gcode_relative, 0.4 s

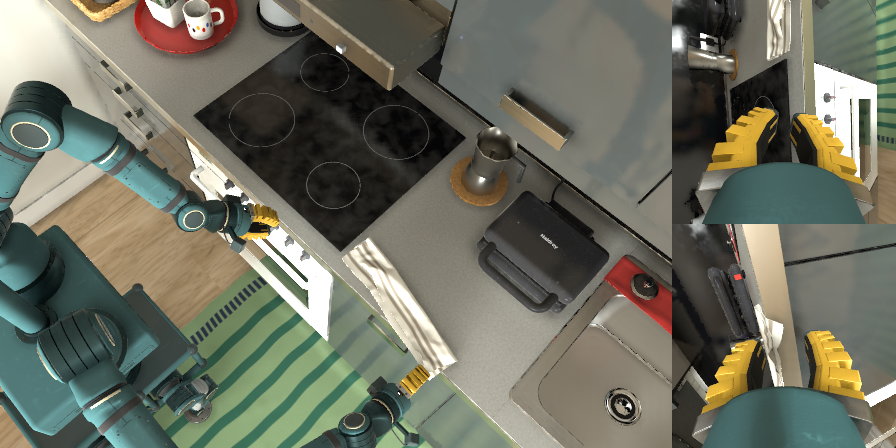R 528 -669 896, 95 -5 -32, -32 2 -95, 44. L 519 -201 1008, 67 -46 -59, -57 19 -80, 16. Camera 170 -710 2226, 34 30 -89, 71 -71 3

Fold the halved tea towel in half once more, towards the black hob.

T1 G91 G1 X0.9 Y-3.3 Z0.4 A-0.4 B-5.2 C0.2 S42.8
T2 G91 G1 X0.1 Y0.1 Z0.0 A0.0 B0.0 C0.0 S14.0
